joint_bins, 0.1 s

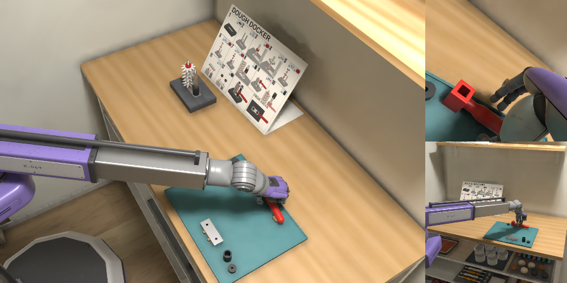R joints 49 83 262 19 -51 -32, 646 -584 41, 0 0 -100, 91 -40 0, 45, tips 15 16 122, 24 78 123, 6 74 123, -9 31 78, -18 32 70. Torso joints 708. Base. Camera 29 -940 1172, 45 44 -78, 70 -71 0

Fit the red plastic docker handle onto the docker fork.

128 128 128 128 128 128 102 128 130 128 128 130 128 128 128 128 128 128 128 128 128 128 128 128 128 128
